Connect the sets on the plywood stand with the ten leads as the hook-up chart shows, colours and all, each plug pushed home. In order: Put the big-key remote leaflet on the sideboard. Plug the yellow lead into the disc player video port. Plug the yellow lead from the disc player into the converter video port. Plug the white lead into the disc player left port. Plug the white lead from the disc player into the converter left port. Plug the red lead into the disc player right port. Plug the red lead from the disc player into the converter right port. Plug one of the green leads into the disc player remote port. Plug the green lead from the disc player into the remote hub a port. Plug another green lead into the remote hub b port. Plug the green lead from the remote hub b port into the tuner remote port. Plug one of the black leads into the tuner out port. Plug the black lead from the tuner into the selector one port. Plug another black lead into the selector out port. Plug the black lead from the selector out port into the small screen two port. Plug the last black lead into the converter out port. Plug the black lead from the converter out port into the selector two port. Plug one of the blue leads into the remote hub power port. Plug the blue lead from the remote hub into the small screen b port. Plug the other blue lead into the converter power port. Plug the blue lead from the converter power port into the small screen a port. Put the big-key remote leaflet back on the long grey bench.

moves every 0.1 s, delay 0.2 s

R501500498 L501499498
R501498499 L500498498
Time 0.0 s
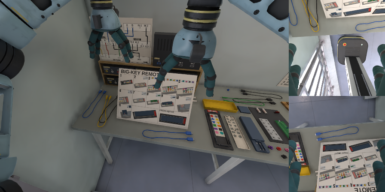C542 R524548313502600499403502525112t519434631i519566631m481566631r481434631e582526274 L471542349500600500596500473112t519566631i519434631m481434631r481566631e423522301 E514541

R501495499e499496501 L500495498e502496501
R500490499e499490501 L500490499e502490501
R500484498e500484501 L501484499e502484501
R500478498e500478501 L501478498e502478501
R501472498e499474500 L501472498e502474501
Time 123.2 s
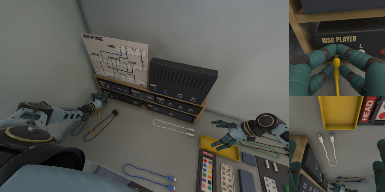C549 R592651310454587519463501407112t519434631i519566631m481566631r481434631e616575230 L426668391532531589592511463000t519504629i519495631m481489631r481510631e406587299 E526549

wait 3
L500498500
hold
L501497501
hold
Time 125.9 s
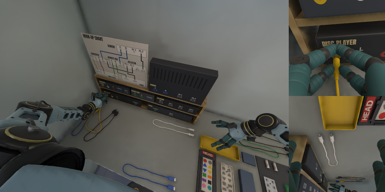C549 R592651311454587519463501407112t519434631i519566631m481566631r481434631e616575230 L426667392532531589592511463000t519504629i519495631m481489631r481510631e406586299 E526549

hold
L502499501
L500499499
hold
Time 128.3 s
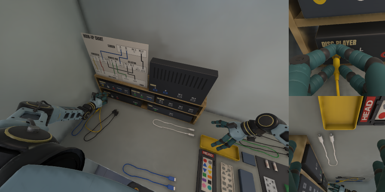C549 R592651311454587519463501407112t519434631i519566631m481566631r481434631e616575231 L426667392532531589592511463000t519504629i519495631m481490631r481510631e406586299 E526549

hold
L501498499
L501499498
hold
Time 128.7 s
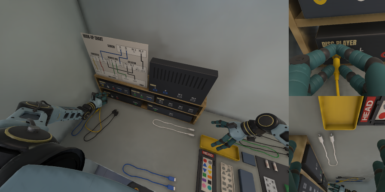C549 R592651311454587519463501407112t519434631i519566631m481566631r481434631e616575230 L426667392532531589592511463000t519504629i519495631m481490631r481510631e406586299 E526549

L502499499
L502499500
L502499501
L502499502
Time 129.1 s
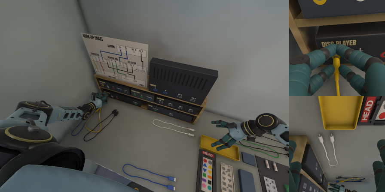C549 R592651311454587519463501407112t519434631i519566631m481566631r481434631e616575230 L426667392532531589592511463000t519504629i519495631m481490631r481510631e406586299 E526549

hold
hold
L502498501
L502500499
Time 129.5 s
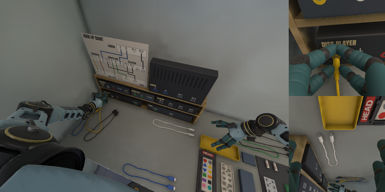C549 R592651311454587519463501407112t519434631i519566631m481566631r481434631e616575231 L427667392532531589592511463000t519504629i519495631m481490631r481510631e406586299 E526549

L500500499
L500500501
hold
L501499502
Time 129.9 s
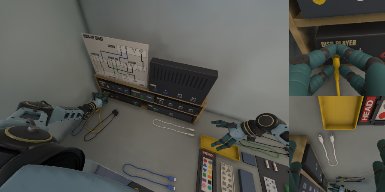C549 R592651311454587519463501407112t519434631i519566631m481566631r481434631e616575231 L427667392532531589592511463000t519504629i519495631m481490631r481510631e406586299 E526549

hold
hold
L500499501
hold
hold
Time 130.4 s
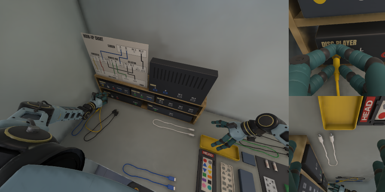C549 R592651311454587519463501407112t519434631i519566631m481566631r481434631e616575231 L427667393532531589592511463000t519504629i519495631m481490631r481510631e407587300 E526549

L501498502
hold
L501498503
L501499503500500500500
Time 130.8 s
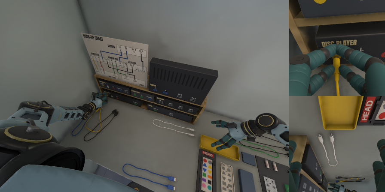C549 R592651311454587519463501407112t519434631i519566631m481566631r481434631e616575231 L426667393532531589592511463000t519504629i519495631m481490631r481510631e407587300 E526549

L501499503499500501500r500463473
L501499502498500501500
L501499502498500501500
L501499502498500501500
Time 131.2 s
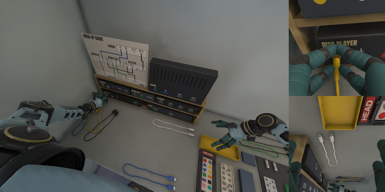C549 R592651311454587519463501407112t519434631i519566631m481566631r481434631e616576231 L426667393532532589592511463000t519504629i519495631m481490631r481510631e407587300 E526549

L501499502498500501500
L501498502498500501500
L501498501498500500500
L501498502498500500500
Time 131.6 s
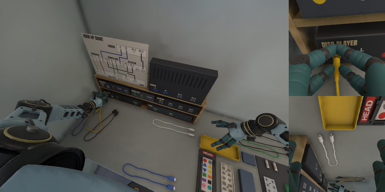C549 R592651311454587519463501407112t519434631i519566631m481566631r481434631e616576231 L426667393532535588592511462000t519504629i519495631m481490631r481510631e406585300 E526549

L501499502498499500500
L501499502498499501500
L501499502498499501500
L502499502498500501500
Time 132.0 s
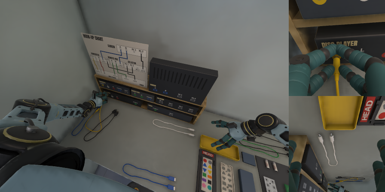C549 R592651311454587519463501407112t519434631i519566631m481566631r481434631e616575231 L426667393531538587592510463000t519504629i519495631m481490631r481510631e405584300 E526549

hold
L501499502499500501500
L501499502498500501500
hold
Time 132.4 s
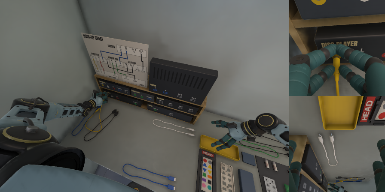C549 R592651311454587519463501407112t519434631i519566631m481566631r481434631e616576231 L427667393531540586592510462000t519504629i519495631m481490631r481510631e405583300 E526549

L501499502498499501500
hold
L501499501498499501500
hold
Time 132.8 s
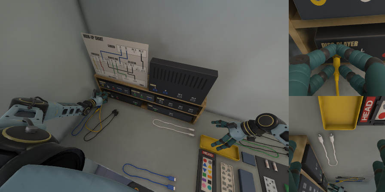C549 R592651311454587519463501407112t519434631i519566631m481566631r481434631e616576231 L427667393530542586592511463000t519504629i519495631m481490631r481510631e404582300 E526549

L501500501499500500500
hold
L500500499
hold
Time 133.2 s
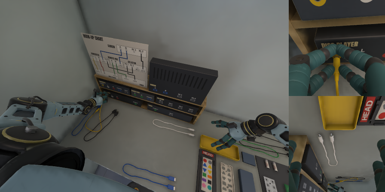C549 R592651311454587519463501407112t519434631i519566631m481566631r481434631e616576231 L427667393529544585592510463000t519504629i519495631m481490631r481510631e404582300 E526549

hold
L499500499
hold
L499500501
L500500501
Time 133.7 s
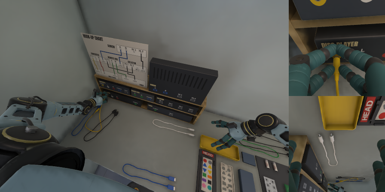C549 R592651311454587519463501407112t519434631i519566631m481566631r481434631e616575231 L426667393529544585592510463000t519504629i519495631m481490631r481510631e403582300 E526549

hold
hold
L500500502
hold
L500499501
